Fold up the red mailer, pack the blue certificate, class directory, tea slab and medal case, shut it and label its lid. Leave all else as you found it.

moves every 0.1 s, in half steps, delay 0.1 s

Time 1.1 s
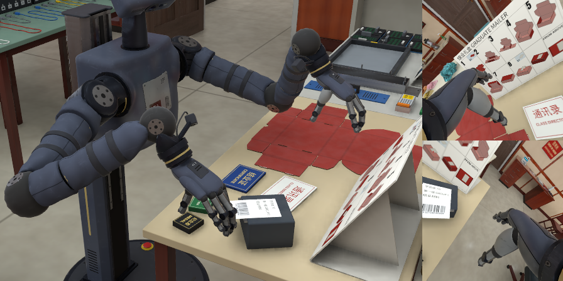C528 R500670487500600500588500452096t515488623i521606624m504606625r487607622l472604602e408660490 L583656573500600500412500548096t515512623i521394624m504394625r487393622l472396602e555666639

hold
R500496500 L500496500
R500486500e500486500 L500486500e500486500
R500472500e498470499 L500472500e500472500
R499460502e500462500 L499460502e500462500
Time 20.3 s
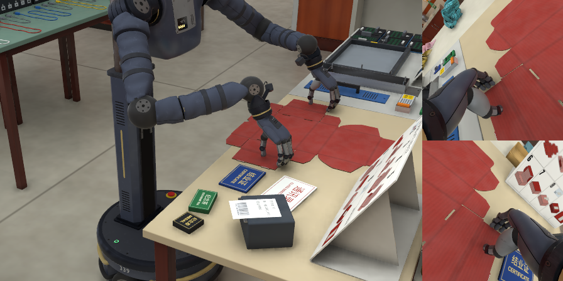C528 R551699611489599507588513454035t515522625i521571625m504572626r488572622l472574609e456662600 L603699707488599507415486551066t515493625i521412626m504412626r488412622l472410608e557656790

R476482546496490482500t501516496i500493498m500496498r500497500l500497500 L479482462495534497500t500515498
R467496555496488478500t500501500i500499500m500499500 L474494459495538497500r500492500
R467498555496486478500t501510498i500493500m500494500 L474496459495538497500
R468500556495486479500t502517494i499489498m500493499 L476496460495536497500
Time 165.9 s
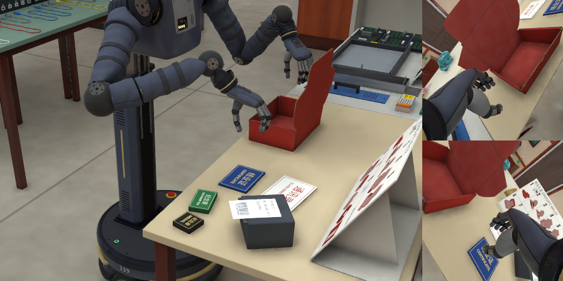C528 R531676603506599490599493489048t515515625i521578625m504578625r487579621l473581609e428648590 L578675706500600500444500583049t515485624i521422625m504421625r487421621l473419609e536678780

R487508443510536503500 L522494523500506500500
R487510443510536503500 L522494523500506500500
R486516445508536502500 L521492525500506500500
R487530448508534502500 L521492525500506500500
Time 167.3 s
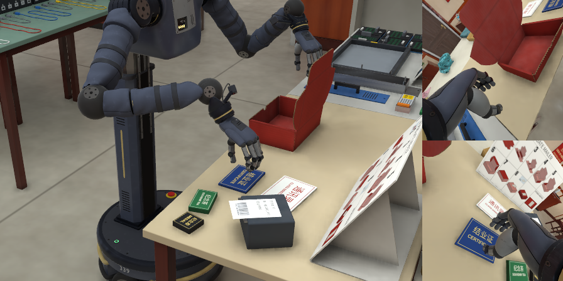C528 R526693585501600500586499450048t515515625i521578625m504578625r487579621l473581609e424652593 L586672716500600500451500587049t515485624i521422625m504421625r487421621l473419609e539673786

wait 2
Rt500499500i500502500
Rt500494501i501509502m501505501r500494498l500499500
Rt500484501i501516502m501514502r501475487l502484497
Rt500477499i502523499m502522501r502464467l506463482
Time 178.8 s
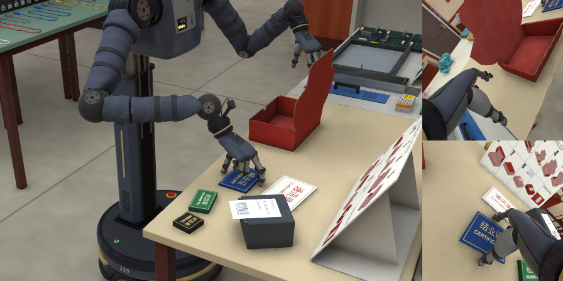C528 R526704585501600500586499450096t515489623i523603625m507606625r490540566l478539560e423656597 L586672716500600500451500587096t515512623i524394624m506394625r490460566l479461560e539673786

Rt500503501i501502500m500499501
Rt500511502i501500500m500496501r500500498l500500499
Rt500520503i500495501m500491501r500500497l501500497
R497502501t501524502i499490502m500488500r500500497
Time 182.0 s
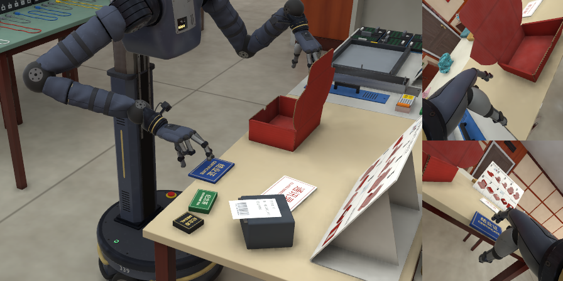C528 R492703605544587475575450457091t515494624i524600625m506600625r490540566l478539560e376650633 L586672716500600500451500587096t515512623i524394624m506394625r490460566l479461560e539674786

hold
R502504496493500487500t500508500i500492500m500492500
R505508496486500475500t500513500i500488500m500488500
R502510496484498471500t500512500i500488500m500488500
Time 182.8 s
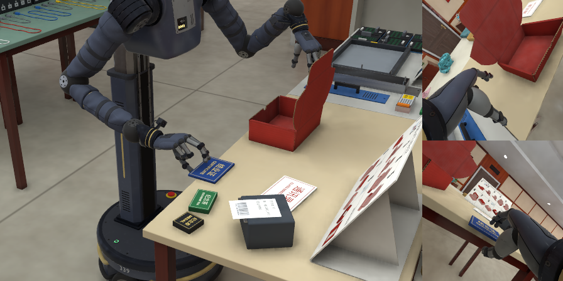C528 R494705603565567464559426468059t515510624i524584625m506585625r490540566l478539560e390671677 L586672716500600500451500587096t515512623i524394624m506394625r490460566l479461560e539673786

R508510497485500469500t500502500m500495500r500500501e578532541
R512508495485500469500t500510499i500494500m500494500r500500499l500500499e560526511
R514506491485500472500t500499500i500499500m500499500r500500501l500500501e547524493
R511504492491500484500i500501500l500500501e525516491
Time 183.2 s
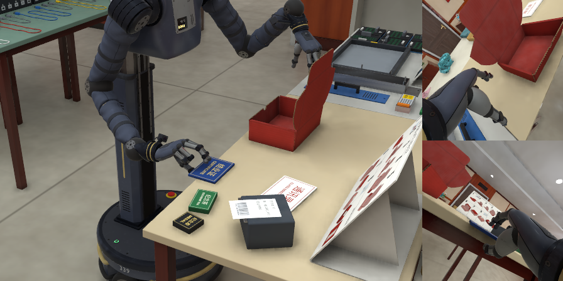C528 R496706602578545457540411478042t515520624i524577626m506577625r490540565l479539559e408678688 L586672716500600500451500587096t515512623i524394624m506394625r490460566l479461560e539673786

Rr500500501l500500501
hold
hold
Rt500504500i500496500m500497500
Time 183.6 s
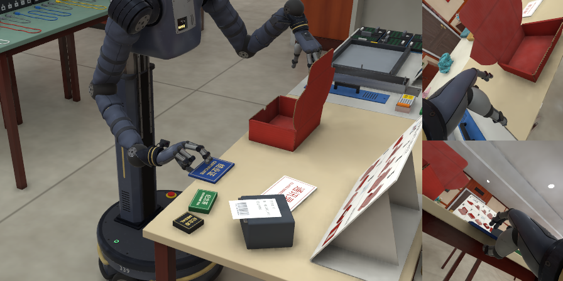C528 R497706601580541456536409481049t515515624i524579626m506579625r490540566l479539560e412681686 L586672716500600500451500587096t515512623i524394624m506394625r490460566l479461560e539674786

Rt500506500i500495500m500496500
Ri500495500m500496500
Rt500504500i500494500m500496500
Rt500504500i500494500m500496500
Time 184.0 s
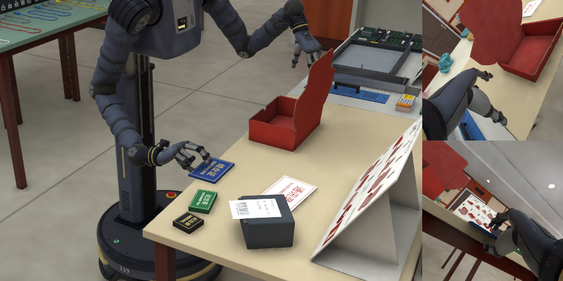C528 R497706601580541456536409481040t515520624i524574626m506575625r490540566l479539560e412681686 L586672716500600500451500587096t515512623i524394624m506394625r490460566l479461560e539674786

Rt500504500i500494500m500496500
Rt500504500i500494500m500496500
Rt500504500i500494500m500496500
Rt500504500i500494500m500496501
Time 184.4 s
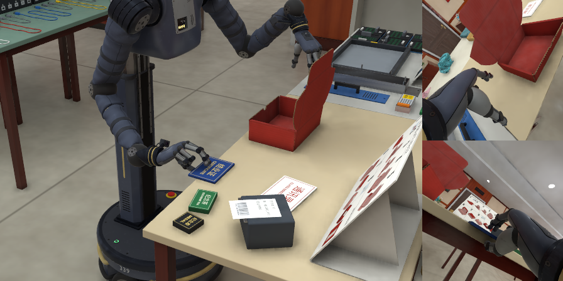C528 R497706601580541456536409481027t515525624i524565626m506569625r490540566l479539560e412680686 L586672716500600500451500587096t515512623i524394624m506394625r490460566l479461560e539674786

Rt500504500i500494500m500496501
Rt500505500i500494500m500495500
Rt500505500i500494500m500494500
Rt500505500m500494500
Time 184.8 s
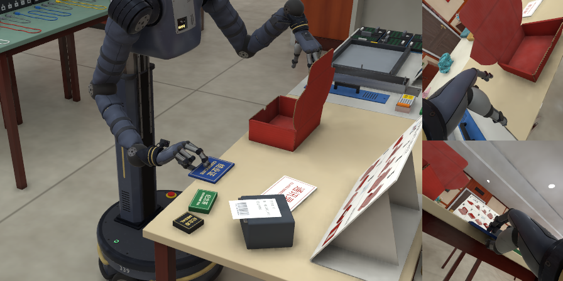C528 R497706601580541456536409481016t516530625i524559626m506563626r490540566l479539560e412680686 L586672716500600500451500587096t515512623i524394624m506394625r490460566l479461560e539674786

Rt499505500i500499500m500494500
Rt499505500i500499499m500495500
Rt500501500i500497499m500499499
Rt501504498i499494498m500498498r500500499l500500499
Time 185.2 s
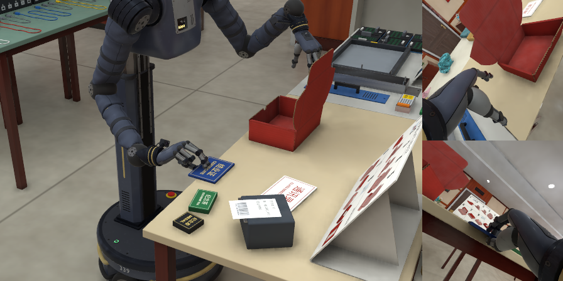C528 R497706601580541456536409481008t515535624i524558626m506558625r490540566l479539560e412680686 L586672716500600500451500587096t515512623i524394624m506394625r490460566l479461560e539674786

Rt501508497i498492498m500496497r500500497l501500497
Rt501512496i498491497m499494497
Rt502516494i498489496m499492497r500500497l501500497
Rt502517494i498488496r500500497l501500497
R498500499t502516494
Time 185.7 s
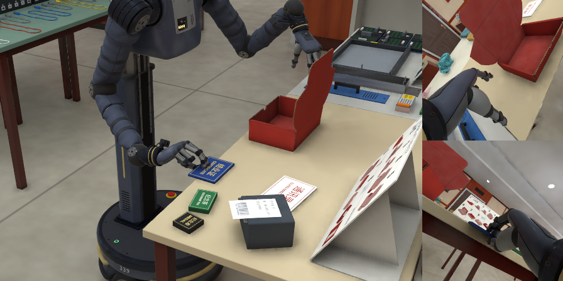C528 R497706601580540456536409481005t515537624i524556626m506557624r490540562l479539556e412681686 L586672716500600500451500587096t515512623i524394624m506394625r490460566l479461560e539674786

R498490499i497489496r500500497l500500498e486494497
R500476500t501515494i497490496m500494497r500500497l500500498e471490491
R500468500t501513495i498491496l500500498e465488488
R500468500t501512496m500496498r500501498l500501498e466488487
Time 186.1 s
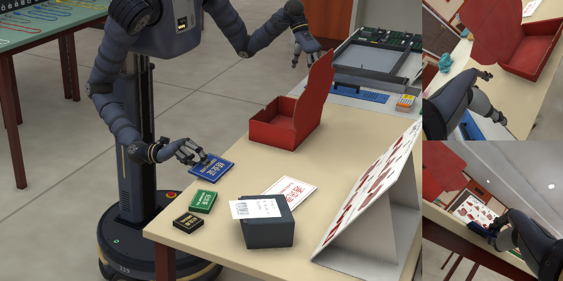C528 R497703601580541456536409481003t515538623i523556626m506556624r490540559l479539553e409680685 L586672716500600500451500587096t515512623i524394624m506394625r490460566l479461560e539674786

R500480500t501511496e478492491
Rm499495498r500501498e493496496
R500498500
Rt502512496r499501499l500501499
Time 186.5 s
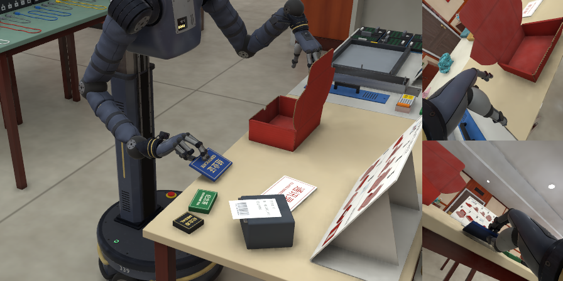C528 R497700601580541456536409480003t514538623i524555625m506556625r491541557l479540552e404678683 L586672716500600500451500587096t515512623i524394624m506394625r490460566l479461560e539673786

R502494501
R514460499506500510500
R528420494513500523500m500494497r500502499l500501500
R536400496515502528500
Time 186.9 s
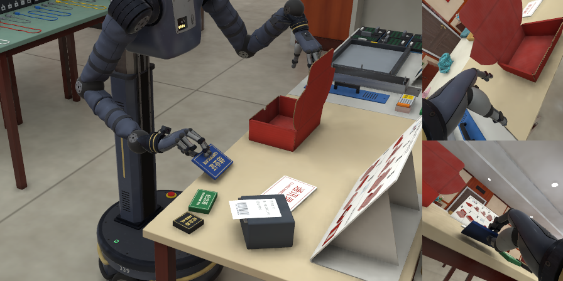C528 R501691600576549458543413476002t514538623i524555625m506556625r490542556l478541551e397675678 L586672716500600500451500587096t515512623i524394624m506394625r490460566l479461560e539673786

R541398499516502526500
R554410513515502524500e457462321
R568428529513502523500e511484334
R577452543509502518500e560518382
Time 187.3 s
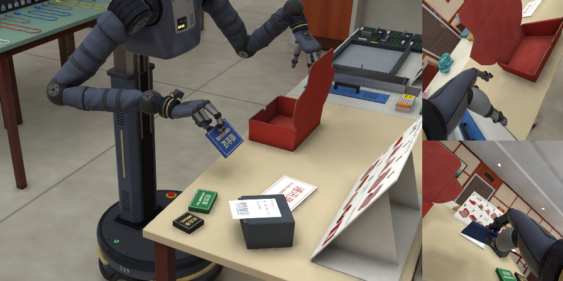C528 R510674602566565463556424468002t514538623i524555625m506556625r490543556l478542551e386668651 L586672716500600500451500587096t515512623i524394624m506394625r490460566l479461560e539673786

R582470550507502513500
R583482557504502509500t502511496
R580486563503502508500
R576490570503500506500
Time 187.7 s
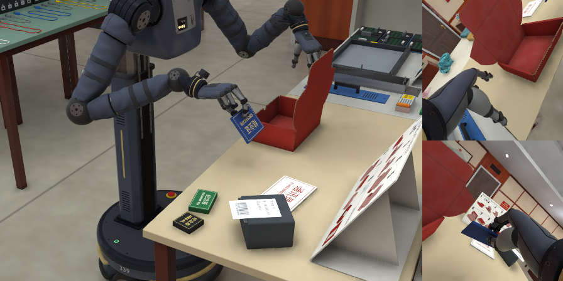C528 R527669614559573465563431463002t514538623i524555625m506556625r490543556l478542551e404677634 L586672716500600500451500587096t515512623i524394624m506394625r490460566l479461560e539674786

R571492576504500505500
R563494581503500504500e595536552
R559496585e585524554
R558498587502498501500e580514533
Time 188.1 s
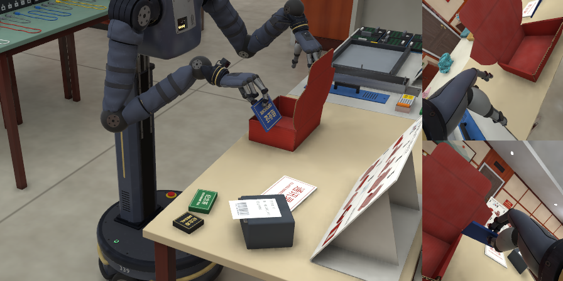C528 R544667633556575466565434462002t514538623i524555625m506556625r490543556l478542551e433689646 L586672716500600500451500587096t515512623i524394624m506394625r490460566l479461560e539674786

R556498586504498502500e584504504
R557500584503500504500e591496487
R557502584e594490484 L500500500500502500500
R557514580501500503500e586488496
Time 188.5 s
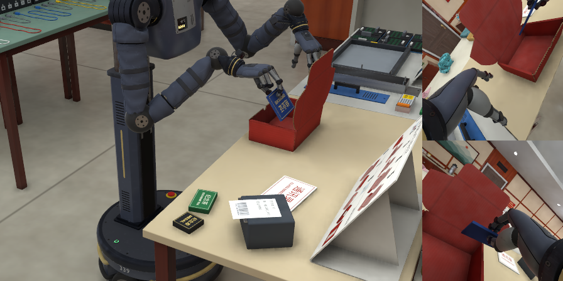C528 R557667652555577467566436461002t514538623i524555625m506556625r490543556l478542551e452688646 L586672716500600500451500587096t515512623i524394624m506394625r490460566l479461560e539673786

R557530571e564492520
R550556542504498502500e526498523
R536580512504498502500e498502508
R522578493e488502496
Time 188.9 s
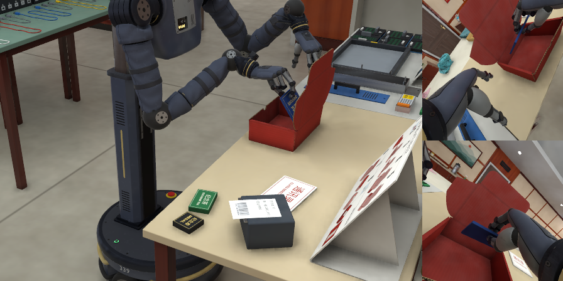C528 R568679662554578468567438460002t514538623i524554625m506556625r490543556l478542551e460687649 L586672716500600500451500587096t515512623i524394624m506394625r490460566l479461560e539673787

R511564492502498501500e488502493
R505546496e488500496
R501534498e491500500
R498518499e496500500
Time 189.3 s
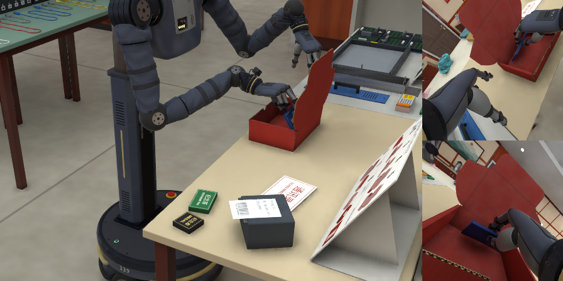C528 R570690661553579469568438460002t514538623i524554625m506556625r490543556l478542551e457688648 L586672716500600500451500587096t515512623i524394624m506394625r490460566l479461560e539673787

hold
R500500500
hold
R500500500501502503500t502508498i498494498
R505508496505502512500t501503499i499498499m500498499
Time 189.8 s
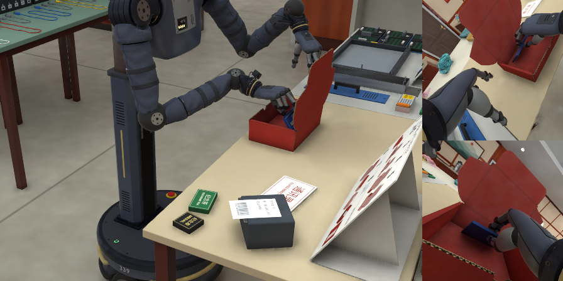C528 R569691661553579469568438460002t514538623i524555625m506556625r490543556l478542551e457688648 L586672716500600500451500587096t515512623i524394624m506394625r490460566l479461560e539673787

R510516494511500522500t500499500i500501500m500501500
R506524497516500526500t500499500i501502500m500503500
R499526502516500525500t500498499i501503500m500504500
R494526503514500521500t500497499i500504499m500505500
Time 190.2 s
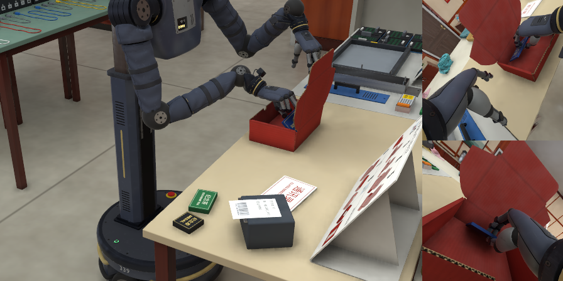C528 R570695660540589476576453455008t514534624i524557625m506558625r490543556l478542551e461687650 L586672716500600500451500587096t515512623i524394624m506394625r490460566l479461560e539673787

R492526503510500519500t500489500i500513500m500513501r500499502l500500502
R491524504509500518500t501482500i500519499m500520500r500498506l501498505
R488518505509500516500t501482500i500521499m500519500r500498504l501497505
R484510509509500514500t501489500i499510500m500508500r500497504l501498505e504498500
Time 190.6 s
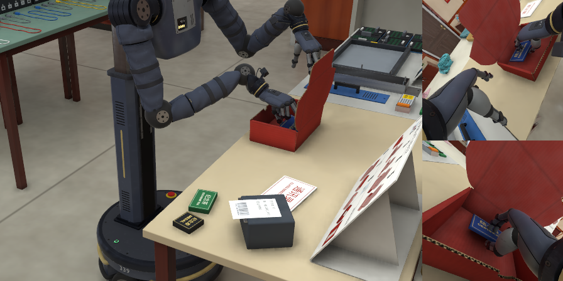C528 R568700661529594483581466452033t514523624i524570625m506571625r490542558l478541553e462687652 L586672716500600500451500587096t515512623i524394624m506394625r490460566l479461560e539673787

R479502514509500514500t500498501i499501501m500499501r500498504l500500503
R483484511508500515500m500496500l500500502e519494494
R490462506509500516500t500499501i500497501l500500502e537488481
R492438494509500516500t500502500r500501502e548482482
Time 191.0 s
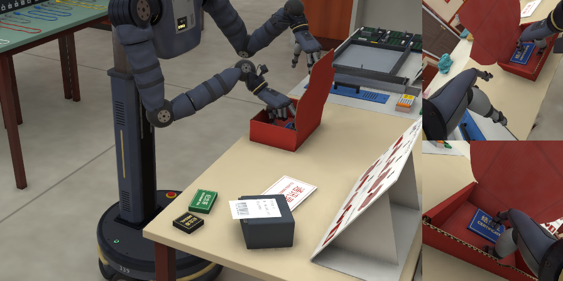C528 R564700664518598489584479450049t515514624i523578625m506578625r490539564l478540558e464686651 L586672716500600500451500587096t515512623i524394624m506394625r490460566l479461560e539673787

R491422482509500516500i500499500e551478489
R491414475509498516500e561468471
R490414472509498516500e562464465
R491444479505500512500t500501500e543476479
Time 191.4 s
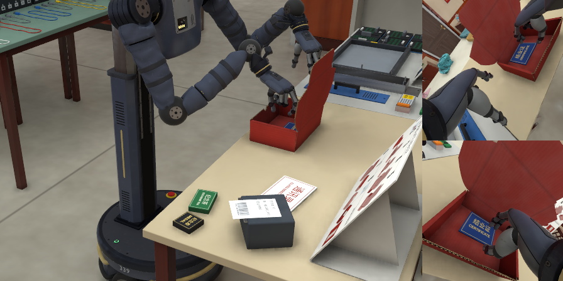C528 R561682660505600497586494450046t515516624i523577625m506577625r490540566l478539560e478680644 L586672716500600500451500587096t515512623i524394624m506394625r490460566l479461560e539673787

R497480494
hold
R500498500
R498500495t500497500i500504500m500503500
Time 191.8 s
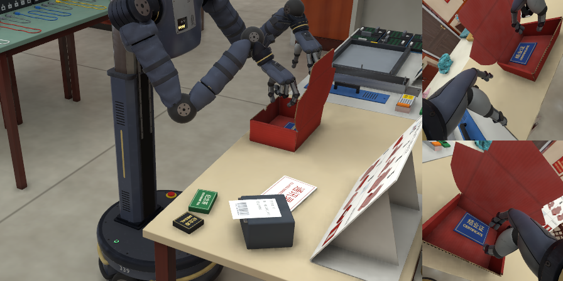C528 R560677659502600499586498449045t515516624i523577625m506577625r490540566l478539560e481679644 L586672716500600500451500587096t515512623i524394624m506394625r490460566l479461560e539674786

R483500464t500488500i500512500m500512500
R465500429t500480500i500520500m500520500e462498430
R454500412t500478499i500524499m500525500e451484392
R451498409t500482498e443484402
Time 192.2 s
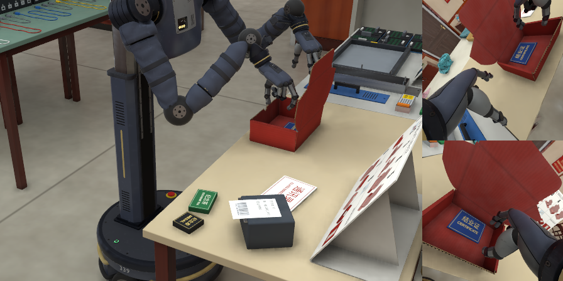C528 R557677651502600499586498449068t515506625i524589626m506589625r490540566l478539560e477679637 L587672716500600500451500587096t515512623i524394624m506394625r490460566l479461560e539673787

R452498411502498501500
R454500415
R459498411
R465500407
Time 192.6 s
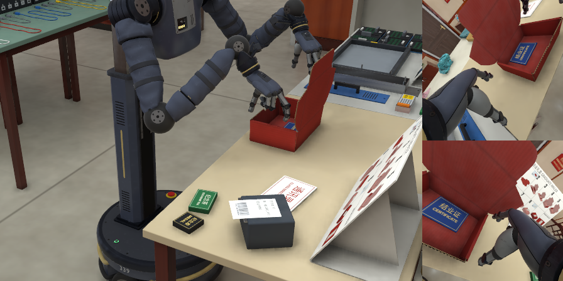C528 R545677630502600499587498450096t515488623i524605624m506606625r490540566l478539560e460676618 L586672716500600500451500587096t515512623i524394624m506394625r490460566l479461560e539673787

R481500404500502500500
R498502402500504500500
R515504404500506500500
R527504406500508500500
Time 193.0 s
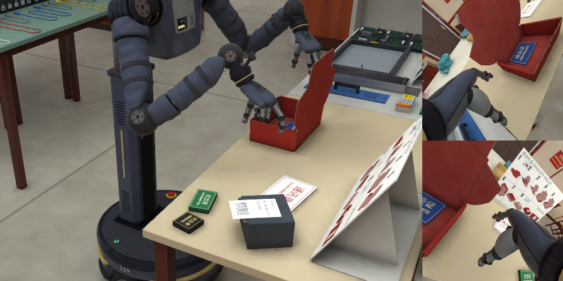C528 R542677608501600500586499449096t515488623i524605624m506606625r490540566l478539560e453672610 L586672716500600500451500587096t515512623i524394624m506394625r490460566l479461560e539673787

R533502407499508502500
R535502408498506499500
R534504405498508499500
R533506407500508500500
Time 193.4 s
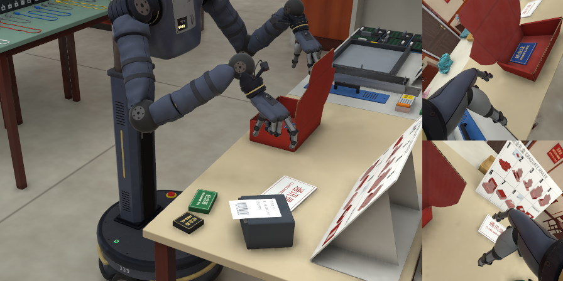C528 R549678588501600500583499444096t515488623i524605624m506606625r490540566l478539560e458667606 L586672716500600500451500587096t515512623i524394624m506394625r490460566l479461560e539673787

R533512411500506500500
R530526417498506499500
R521556443
R510580476498502499500
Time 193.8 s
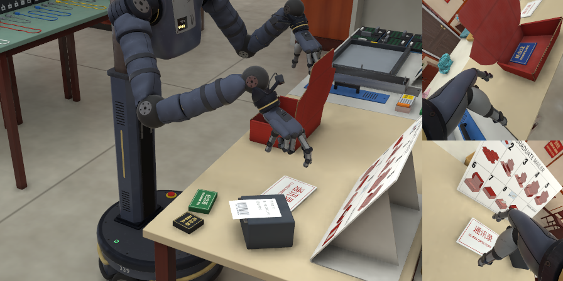C528 R555681571500600500580500441096t515488623i524605624m506606625r490540566l478539560e463663603 L586672716500600500451500587096t515512623i524394624m506394625r490460566l479461560e539673787

R503560495
hold
R499502502
hold
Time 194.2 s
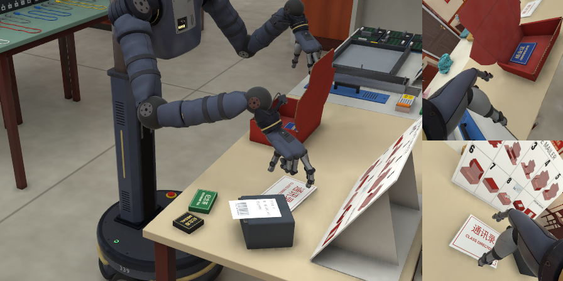C528 R556692567501600500580499440096t515488623i524605624m506606625r490540566l478539560e463665605 L586672716500600500451500587096t515512623i524394624m506394625r490460566l479461560e539673787

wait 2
R500500500
hold
Ri500501499
Rt500496498i500506497m500503499r500500503
Rt498488494i499516491m500510495r499504521l501497508
